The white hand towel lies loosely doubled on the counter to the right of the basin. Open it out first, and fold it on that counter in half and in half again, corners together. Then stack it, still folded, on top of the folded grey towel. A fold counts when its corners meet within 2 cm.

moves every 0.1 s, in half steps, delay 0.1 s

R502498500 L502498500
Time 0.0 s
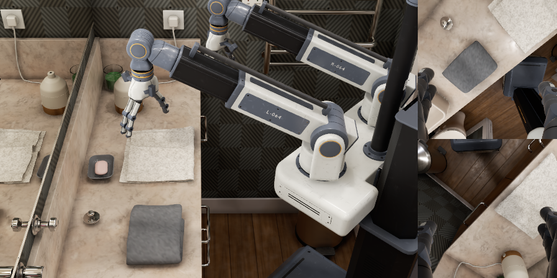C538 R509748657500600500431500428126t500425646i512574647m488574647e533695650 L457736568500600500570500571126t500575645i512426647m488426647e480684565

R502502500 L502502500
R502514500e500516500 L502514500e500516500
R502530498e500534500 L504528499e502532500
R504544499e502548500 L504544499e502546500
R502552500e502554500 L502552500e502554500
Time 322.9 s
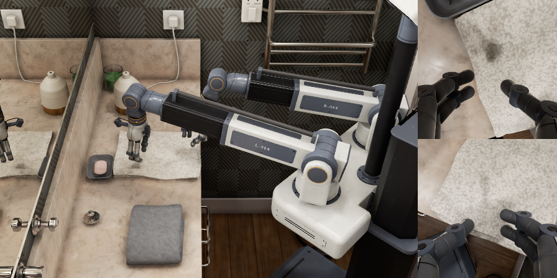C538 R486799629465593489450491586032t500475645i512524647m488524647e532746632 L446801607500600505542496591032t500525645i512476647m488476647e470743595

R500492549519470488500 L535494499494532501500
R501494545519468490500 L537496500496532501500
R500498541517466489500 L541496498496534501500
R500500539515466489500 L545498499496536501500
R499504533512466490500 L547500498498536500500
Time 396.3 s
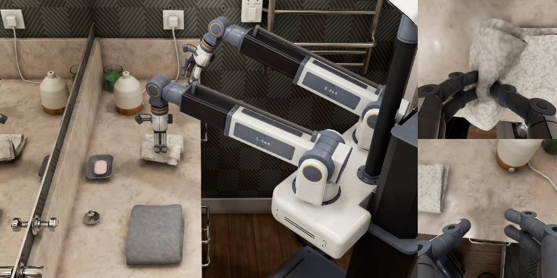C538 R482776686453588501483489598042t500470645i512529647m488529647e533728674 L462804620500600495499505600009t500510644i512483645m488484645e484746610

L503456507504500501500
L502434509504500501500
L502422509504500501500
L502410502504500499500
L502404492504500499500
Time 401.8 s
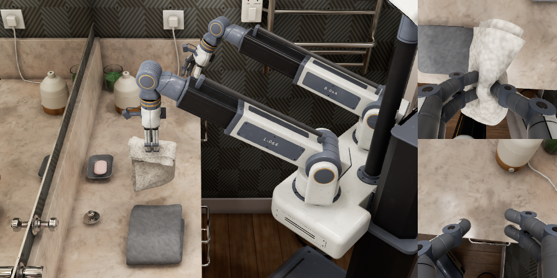C538 R482776686453588501483489598042t500470645i512529647m488529647e533728674 L460761570500600500498500600009t500510644i512484645m488485645e483710566

hold
hold
hold
hold
hold
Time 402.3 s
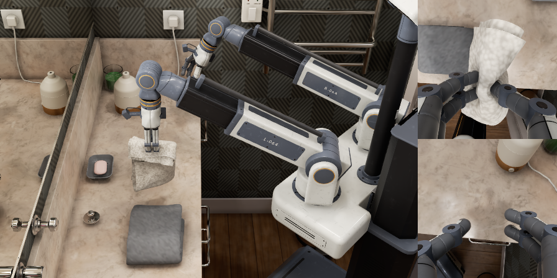C538 R482776686453588501483489598042t500470645i512529647m488529647e533728674 L460761570500600500498500600009t500510644i512484645m488485645e483710566

hold
L503520505
L502542509
L501558504
L501560494
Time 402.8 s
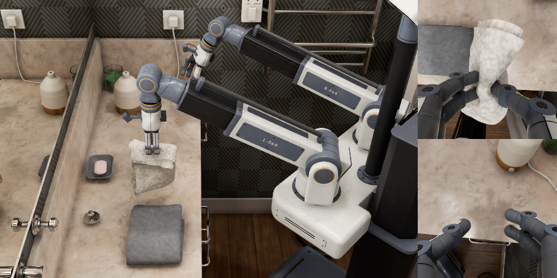C538 R482776686453588501483489598042t500470645i512529647m488529647e533728674 L460766571500600500498500600009t500510644i512484645m488485645e484716567

L503554474498500500500
L505544456494500501500
L504532442492500500500
L505524436490500500500
L503524435486500499500
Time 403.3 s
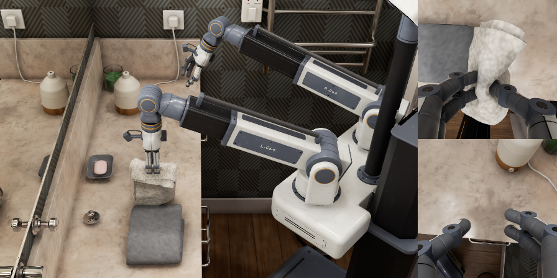C538 R482776686453588501483489598042t500470645i512529647m488529647e533728674 L461779561500600496498504600009t500510644i512483645m488484645e485726561

L505528438482500500500
L504532442478500499500
L504536444473500500500
L503540446471500500500
L505542448471500500500
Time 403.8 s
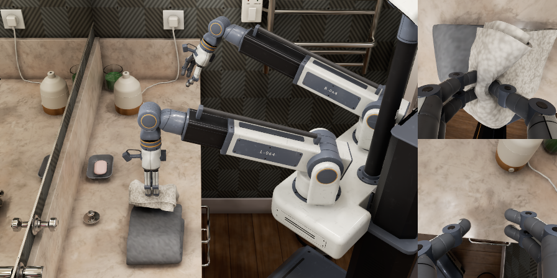C538 R482776686453588501483489598042t500470645i512529647m488529647e533728674 L461787547500598480499520598009t500509643i512483646m488484646e485733557

L505540448471500500500
L504540450469500500500
L503536456471500500500
L504532464478500499500
L502526470482500500500
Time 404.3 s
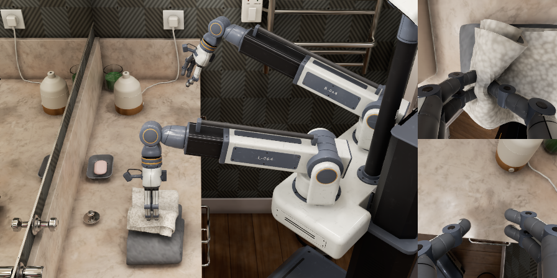C538 R482776686453588501483489598042t500470645i512529647m488529647e533728674 L461798533500590456499544590008t500508643i512482646m488484646e486746558

L503522476485500501500
L502512488490500500500
hold
hold
L502498498
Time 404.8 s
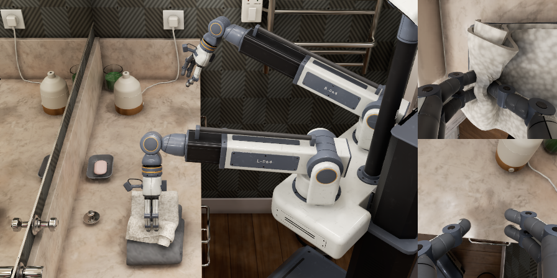C538 R482776686453588501483489598042t500470645i512529647m488529647e533728674 L461803528501585447499553585008t500508642i512482646m488483646e486752559

hold
Lt500477486i500524489
L503498496502500500500t500488493i500514494m500513494
L503496495504500501500t500512501i500495499m500493499
L502496492506500501500t500530503i500481500m500480500
L502494490508500500500t500532503i500478500m500477501
L502496492512500501500t500531502i500480500m500480501
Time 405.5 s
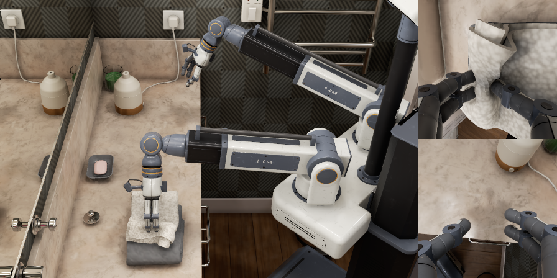C538 R482776686453588501483489598042t500470645i512529647m488529647e533728674 L461803527500586450499550586032t500522644i512473646m488473646e486751556

L501498494514500501500t500526500i500491500m500491500
L502500492516500501500t500524500i500498500m500498500
L502504490518500500500t500521500m500501500
L502506490520500500500t500518500
L502506490520500500500t500514501i500501500m500501500
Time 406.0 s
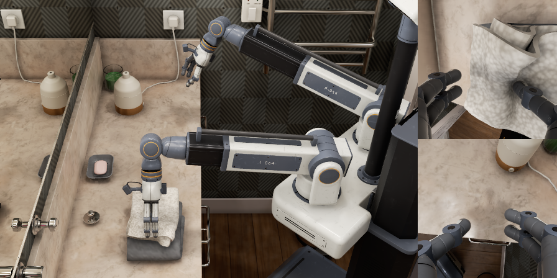C538 R482776686453588501483489598042t500470645i512529647m488529647e533728674 L461802524500593463498537593066t500543644i512460647m488460647e486747547

L502506490518500500500
L502506490518500500500t500508501
L502506492518500500500t500506501
L502506492518500500500t500503501
L502506492518500500500t500501501
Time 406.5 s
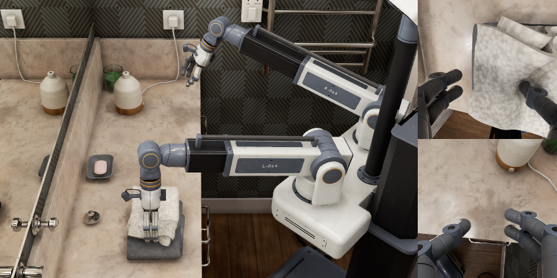C538 R482776686453588501483489598042t500470645i512529647m488529647e533728674 L461802522500598480498520598072t500549645i512461647m488461647e486745537

L502506490518500502500t500499501
L502504490516500501500t500497501
L502504490514500501500t500495501
L502504490512500501500t500493501
L502504490512500501500t500492501
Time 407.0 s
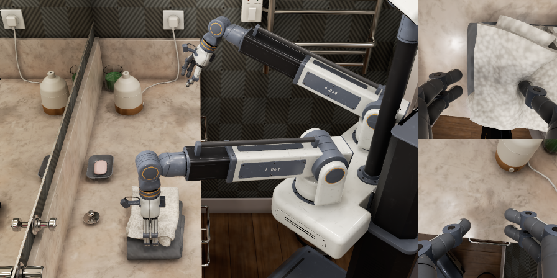C538 R482776686453588501483489598042t500470645i512529647m488529647e533728674 L461804521500600495498505600070t500548646i512461647m488461647e486745528

L502504492508500500500t500492500
Lt500493500
Lt500494499
Lt500495499
Lt500495499
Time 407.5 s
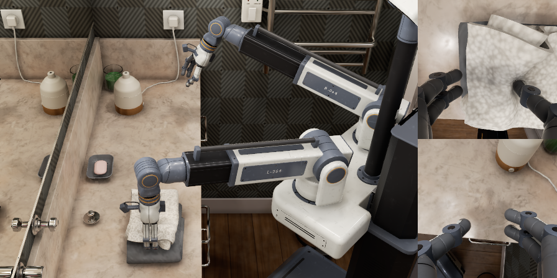C538 R482776686453588501483489598042t500470645i512529647m488529647e533728674 L461804520500600501498499600064t500541646i512461647m488461647e485746526

hold
Lt500498500
hold
L502498500496500501500t500499500
L502494502484500499500
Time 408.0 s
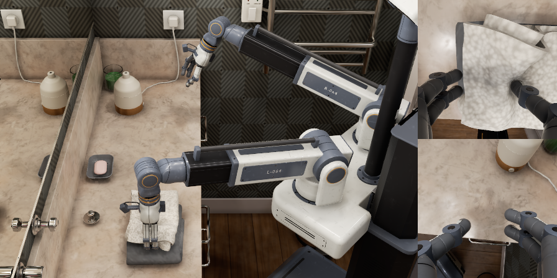C538 R482776686453588501483489598042t500470645i512529647m488529647e533728674 L461804519500600500498500600061t500538645i512461647m488461647e486746526

L503490505470500498500t500499500
L502488509464500498500t500501500
L503488507465500501500
L501492504478500499500
hold
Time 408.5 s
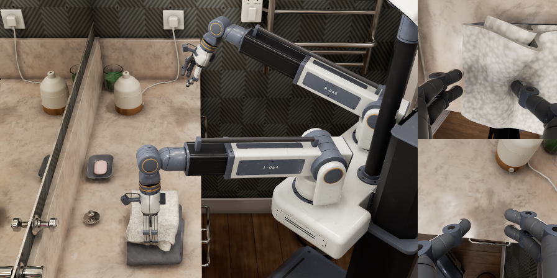C538 R482776686453588501483489598042t500470645i512529647m488529647e533728674 L461802520500597476498524597062t500539645i512461647m488461647e486746539

hold
Lt500501500
Lt500496500i500504500m500504500
L502498502t500495500i500505500m500505500
L501500504i500505500m500505500
L501502504502500500500t500495500i500505500m500505500
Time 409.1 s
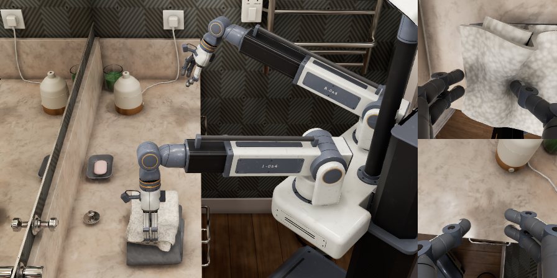C538 R482776686453588501483489598042t500470645i512529647m488529647e533728674 L461802521501597475498525597055t500536645i512464647m488464647e486746539

L501502504508500502500t500495500i500505500m500505500
L502502502512500502500t500495500i500505500m500505500
L502502502512500501500t500495500i500505500m500505500
L501504504514500501500t500495500i500505500m500505500
L501504504514500501500t500495500i500505500m500506500
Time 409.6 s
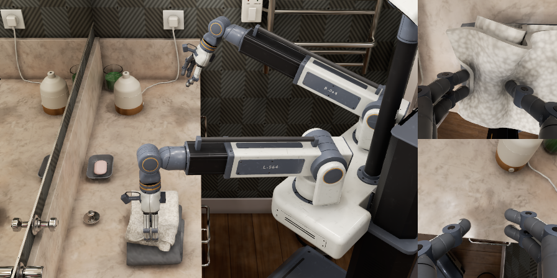C538 R482776686453588501483489598042t500470645i512529647m488529647e533728674 L461803522500599484498516599041t500529645i512471647m488471647e486746536

L502502502514500501500t500496500i500505500m500505500
L502502502514500501500t500496500i500505500m500506500
L501502504512500501500t500496500i500505500m500506500
L503502507510500500500t500496501i500505500m500506500
L503502507508500500500t500496501i500506500m500506500
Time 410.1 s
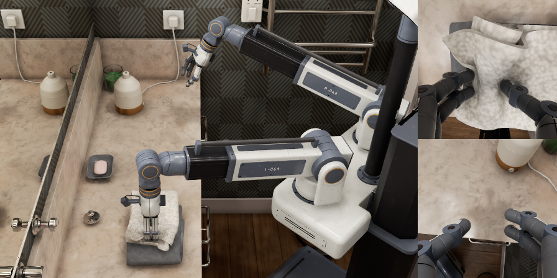C538 R482776686453588501483489598042t500470645i512529647m488529647e533728674 L461804523500600494498506600031t500524645i512476647m488477647e486746532

L503502507506500499500t500496501i500506500m500506500
L501500506t500494500i500506500m500507500
L502500509502500500500t500494499i500507499m500507499
L502500511t500493499i500507499m500508499
Lt500498499i500508499m500503499
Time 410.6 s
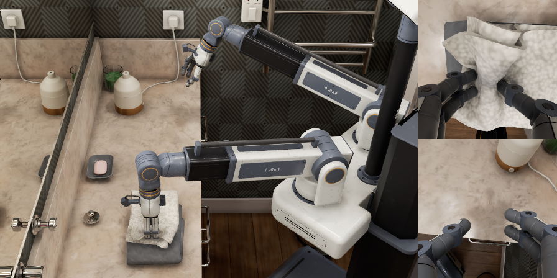C538 R482776686453588501483489598042t500470645i512529647m488529647e533728674 L461804525500600499498501600022t500520646i512480648m488481648e486746531

L501502506t500493498i500507498m500507498
Lt500480492i500516494m500517494
L501500504t500469484i500525489m500525489
L502500502t500467481i500527487m500527487
hold
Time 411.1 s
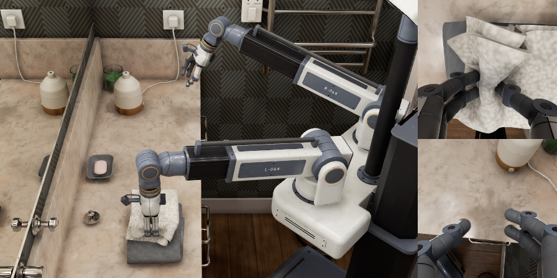C538 R482776686453588501483489598042t500470645i512529647m488529647e533728674 L461804526500600499498501600013t500515644i512485646m488485646e486746532

Lt500470483
Lt500471483i500524489
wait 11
L502486502490500500500
L503472505480500500500
L503462505471500500500
L504462503469500500500
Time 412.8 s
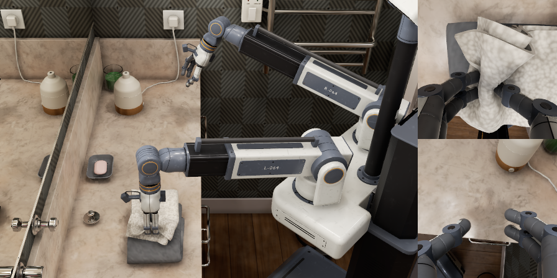C538 R482776686453588501483489598042t500470645i512529647m488529647e533728674 L461801526500599490498510599012t500514644i512485646m488485646e486743538

L502468502469500500500
L502476502474500499500t500472484
L502484500484500499500
Lt500473485
hold
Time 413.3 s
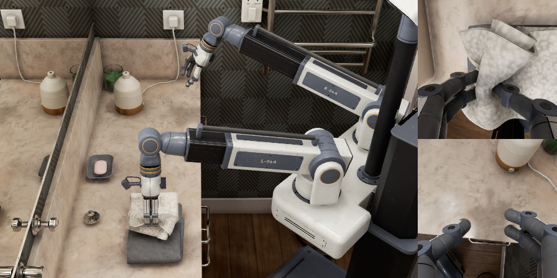C538 R482776686453588501483489598042t500470645i512529647m488529647e533728674 L461795526500595470499530595011t500513643i512484647m488485646e486741546

hold
hold
L502498502485500501500
L503500505473500500500
L503502507465500499500
L503502507464500498500
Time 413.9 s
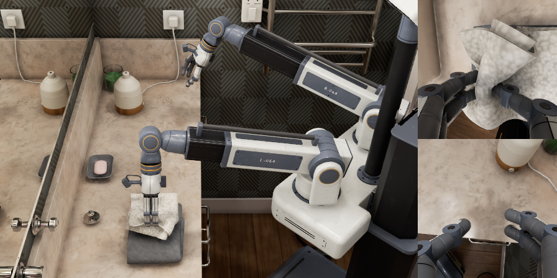C538 R482776686453588501483489598042t500470645i512529647m488529647e533728674 L461795527500591459499541591011t500512643i512484647m488485646e486744553

L501502506464500498500m500525488
L501504506464500498500
L501508504463500500500
L503508505463500500500i500526487
L503508505467500499500
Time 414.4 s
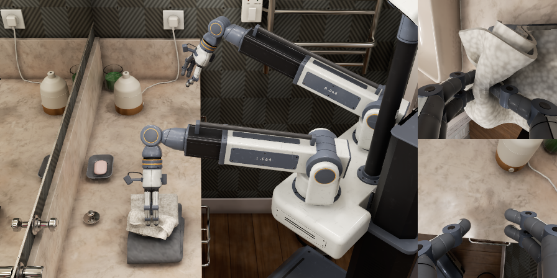C538 R482776686453588501483489598042t500470645i512529647m488529647e533728674 L461797527501573432499568573010t500511642i512483648m488484647e486755567

L501506504474500499500
L502502502484500501500
hold
hold
hold
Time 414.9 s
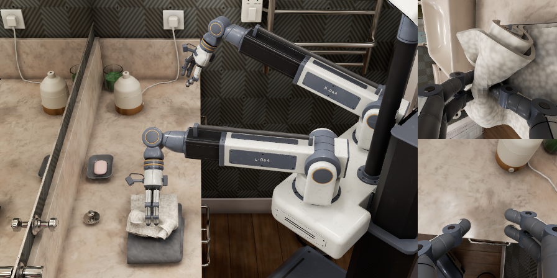C538 R482776686453588501483489598042t500470645i512529647m488529647e533728674 L461798528501561421499579561010t500510642i512483648m488484647e486760571

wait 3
L502496498500500500500t500479489i500524488m500523489
L501492496t500492497i500513494m500512494
L501490494t500508502i500499498m500498498
L504488493t500514503i500495499m500494499
L504488493t500513503i500495499m500493500
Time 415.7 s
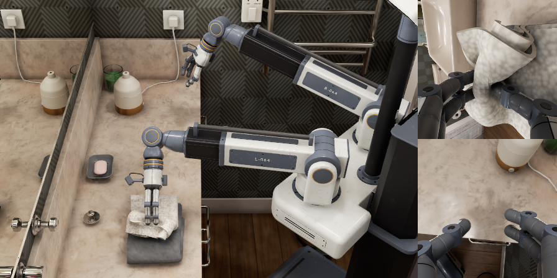C538 R482776686453588501483489598042t500470645i512529647m488529647e533728674 L461797527501562421499579562020t500518644i512480647m488481646e485759570

L504488493t500510502i500495500
L501490494t500504501i500498500m500497500
L501492494t500499500m500499500
Lm500501500
L502496498i500501500m500501500
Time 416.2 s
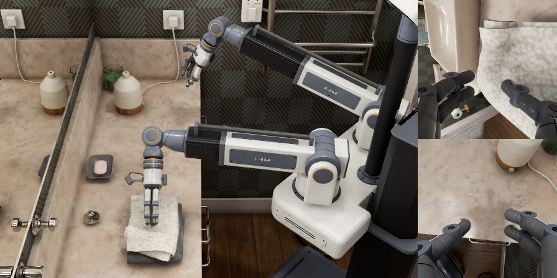C538 R482776686453588501483489598042t500470645i512529647m488529647e533728674 L461795525501562421499579562032t500525646i512476647m488476647e485757569

hold
hold
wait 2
L501480496514500501500
L499464494529500500500
L495458485536500502500
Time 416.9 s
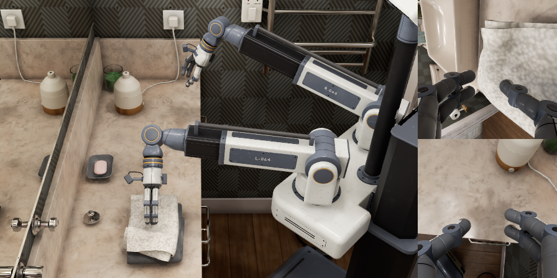C538 R482776686453588501483489598042t500470645i512529647m488529647e533728674 L461793525501566425499575566030t500524646i512477647m488477647e486755568

L488464479538500502500
L482472470541500500500
L475480462541500500500
L470486457540500502500
L466490458538500502500
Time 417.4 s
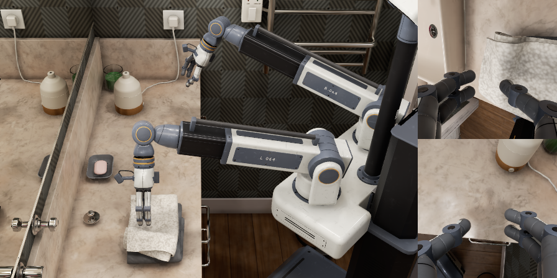C538 R482776686453588501483489598042t500470645i512529647m488529647e533728674 L456787519501588453499547588030t500524646i512477647m488477647e481738551

L462498459538500502500
L454506464540500502500
L447516468540500502500
L444524476536500502500
L450524483530500502500
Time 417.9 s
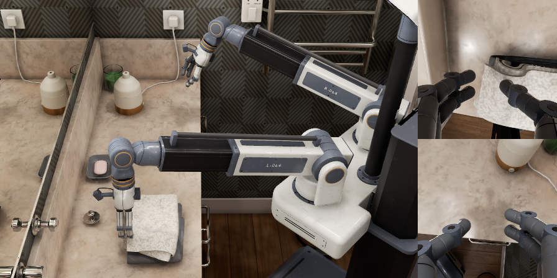C538 R482776686453588501483489598042t500470645i512529647m488529647e533728674 L442790510500599489498511599030t500524646i512477647m488477647e466734522

L464518488522500503500
L481510494512500501500
hold
hold
L504496501500500502500
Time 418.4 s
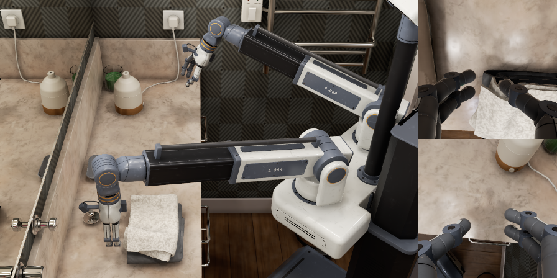C538 R482776686453588501483489598042t500470645i512529647m488529647e533728674 L437793509500600500498500600030t500524646i512477647m488477647e460736516

hold
L502498502t500504500i500496500m500496500
L492506511501500496500t500512500i500487500m500488500
L481518521500500490500t500515500i500485500m500485500
L472528527501500486500
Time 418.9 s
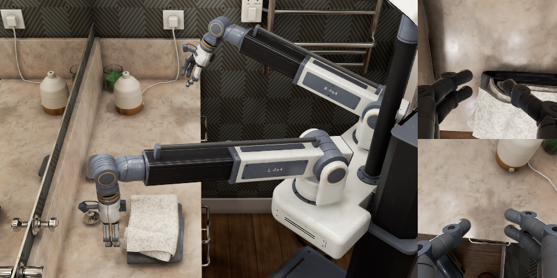C538 R482776686453588501483489598042t500470645i512529647m488529647e533728674 L436794510502600500498500600043t500531646i512471647m488471647e460736516

L469532530501500484500
L474526527501500486500t500502500
L481520521500500490500m500499500
hold
L499500504
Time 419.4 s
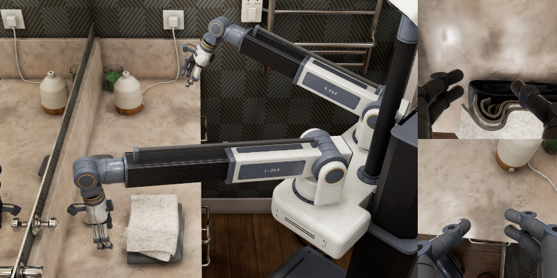C538 R482776686453588501483489598042t500470645i512529647m488529647e533728674 L429802517514599500498500600060t500539646i512462647m488462647e445743521

hold
hold
L500492518t500497500i500502500m500502500
L498488540t500492499i500506500m500506500
L495482564t500497500i500503500m500503500
L492480578t500501500i500501500m500501500
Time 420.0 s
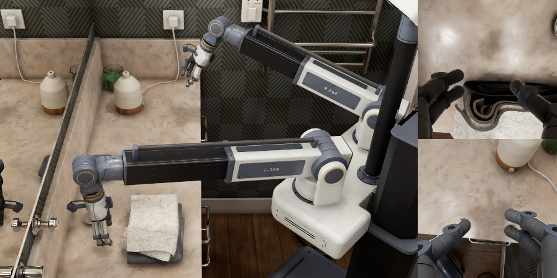C538 R482776686453588502483489598042t500470645i512529647m488529647e533728674 L428801522513599500498500600053t500535645i512465647m488465647e445742528

L491480590t500503500i500498500
L493484599500500498500
L499494602i500499500m500499500
L504504599501500496500
L508510590
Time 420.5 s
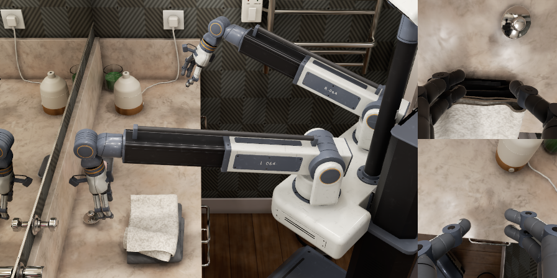C538 R482776686453588501483489598042t500470645i512529647m488529647e533728674 L427798547514599500498500600055t500537645i512464647m488465647e443740549

L506508577501500496500
L506506559
L506502540
L504500521
hold
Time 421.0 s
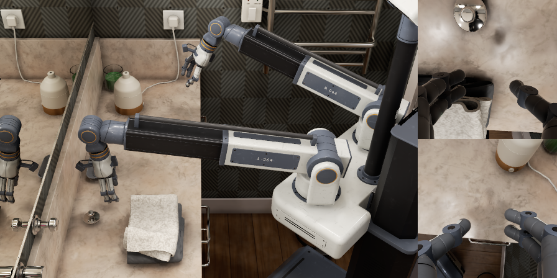C538 R482776686453588501483489598042t500470645i512529647m488529647e533728674 L428800562517599500498500600056t500537645i512464647m488464647e443742560

hold
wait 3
L504496499
hold
hold
hold
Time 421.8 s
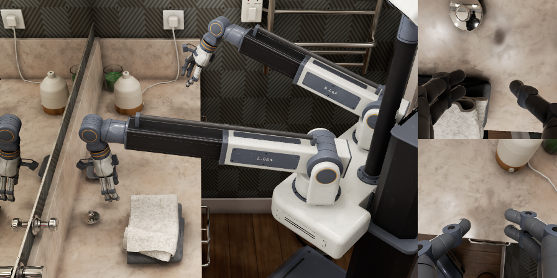C538 R482776686453588501483489598042t500470645i512529647m488529647e533728674 L428800563517599501498500600056t500537645i512464647m488464647e443742560

L522484501489502506500t500498500i500502500m500502500
L545474501477502513500t500494499i500505499m500505499
L563468503470504518500t500497500i500502500m500502500
L569472500466504517500t500501500i500499500m500499500
L575480502464502515500i500498501
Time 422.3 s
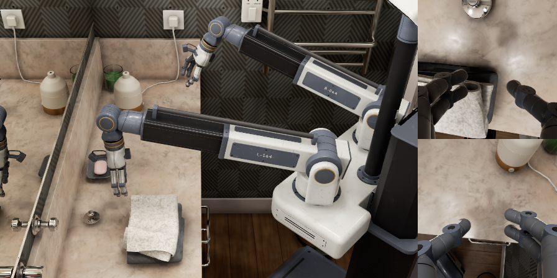C538 R482776686453588501483489598042t500470645i512529647m488529647e533728674 L439795562506598481499519598050t500534645i512467646m488467646e460739570

L584492501461502510500i500499500
L585510502462502504500t500501500
L582524501465500501500
L561530501473500500500
L538530502484500499500
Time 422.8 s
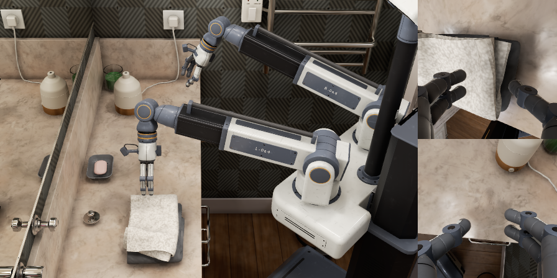C538 R482776686453588501483489598042t500470645i512529647m488529647e533728674 L457798561500589454499546589053t500536645i512466646m488465646e479745581

L518518502
hold
hold
hold
L502506500
L502514500
